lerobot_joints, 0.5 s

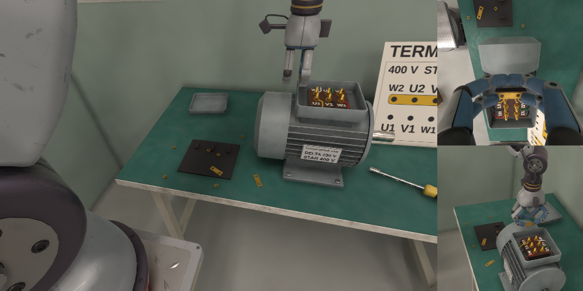R joints 25 32 100 0 47 -25, 769 -241 256, 0 0 -100, 100 0 0, 0, tips 18 -9 130, 18 3 130, -18 25 130, -18 -26 130. Torso joints 455. Base. Camera 225 -214 535, 70 23 -68, 25 -96 -7
{"j1.pos": 25.4, "j2.pos": 32.1, "j3.pos": 100.5, "j4.pos": 0.1, "j5.pos": 47.4, "j6.pos": -25.2, "grip.pos": 0, "thumb_x.pos": 18.4, "thumb_y.pos": -9.2, "thumb_z.pos": 129.8, "index_x.pos": 18.4, "index_y.pos": 3.5, "index_z.pos": 129.7, "middle_x.pos": -18.4, "middle_y.pos": 25.4, "middle_z.pos": 130.3, "ring_x.pos": -18.4, "ring_y.pos": -26.5, "ring_z.pos": 130.1, "t1.pos": 455.0, "forward.pos": 0.0, "left.pos": 0.0, "turn_left.pos": 0.0}

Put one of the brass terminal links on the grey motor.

{"j1.pos": 27.9, "j2.pos": 33.8, "j3.pos": 98.0, "j4.pos": 0.1, "j5.pos": 48.1, "j6.pos": -27.6, "grip.pos": 0, "thumb_x.pos": 18.4, "thumb_y.pos": -7.7, "thumb_z.pos": 128.9, "index_x.pos": 18.4, "index_y.pos": 0.3, "index_z.pos": 127.8, "middle_x.pos": -18.4, "middle_y.pos": 21.2, "middle_z.pos": 128.5, "ring_x.pos": -18.4, "ring_y.pos": -22.0, "ring_z.pos": 128.3, "t1.pos": 455.0, "forward.pos": -0.2, "left.pos": 0.0, "turn_left.pos": 0.0}
